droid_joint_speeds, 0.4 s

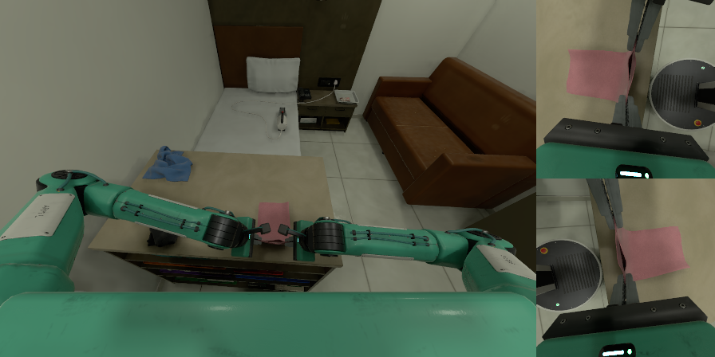R joints 40 44 -81 137 31 -75 0, 356 -72 892, 27 36 -89, 96 -7 27, 3. L joints 69 37 -108 134 36 -63 12, 362 36 895, 22 -38 -90, -96 7 -26, 3. Torso joints 718. Base. Head 0 50. Camera 131 0 1505, 64 0 -77, 0 -100 0

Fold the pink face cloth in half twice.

[0.30, -0.04, 0.24, -0.34, 1.12, -0.02, -0.26, 0.95, 0.31, -0.04, 0.12, -0.37, 1.27, 0.21, -0.56, 1.00, 0.000, 0.000, 0.000, 0.000, 0.00, 0.00]
